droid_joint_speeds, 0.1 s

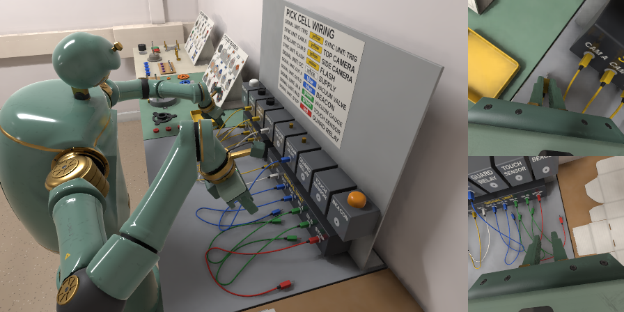R joints 118 84 -73 126 128 -113 79, 455 -379 257, 50 0 -87, 0 -100 0, 22. L joints 68 56 -57 113 80 -110 107, 570 329 46, 46 20 -86, 40 -92 0, 12. Torso joints 228. Camera 281 -844 742, 23 78 -58, 96 -29 0

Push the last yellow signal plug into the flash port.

[0.00, 0.00, 0.00, 0.00, 0.00, 0.00, 0.01, 0.80, 0.38, 0.02, 0.12, 0.05, 0.58, -0.33, -0.15, 1.00, 0.000]
